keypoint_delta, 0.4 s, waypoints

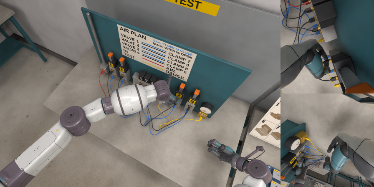R 338 973 220, -76 4 65, 3 100 -2, 8, tips 24 38 133, 26 78 135, 9 54 93. L 195 1018 467, 78 62 -11, 57 -77 -28, 0, tips 23 -45 133, 27 -71 136, 9 -56 79. Base. Camera 1949, -3 88 47, 100 3 0

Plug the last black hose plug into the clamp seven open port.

R501502500500502500499493501t500500500i500501500m500500500 L505499512500500500500500500t504480488i504521486m500500500 B500500500
